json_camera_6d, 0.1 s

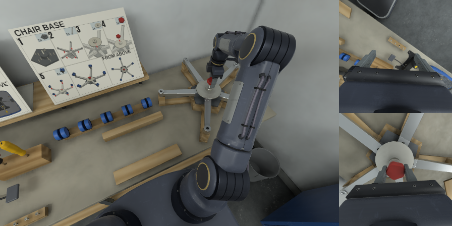R 225 -165 822, 1 57 82, 1 82 -57, 47. L -492 259 337, 0 57 82, -58 67 -46, 110. Base. Camera 1508, 0 -57 -82
{"right": {"position": [0.225, -0.165, 0.822], "rotation": [1.000, -0.009, -0.002, 0.006, 0.823, -0.568], "gripper": 0.047}, "left": {"position": [-0.492, 0.259, 0.337], "rotation": [0.811, 0.483, -0.329, -0.585, 0.668, -0.460], "gripper": 0.110}, "base": [0.000, 0.000, 0.000]}

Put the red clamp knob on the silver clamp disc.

{"right": {"position": [0.224, -0.166, 0.824], "rotation": [1.000, -0.009, -0.002, 0.006, 0.823, -0.568], "gripper": 0.037}, "left": {"position": [-0.492, 0.259, 0.337], "rotation": [0.811, 0.483, -0.329, -0.585, 0.668, -0.460], "gripper": 0.110}, "base": [0.000, 0.000, 0.000]}
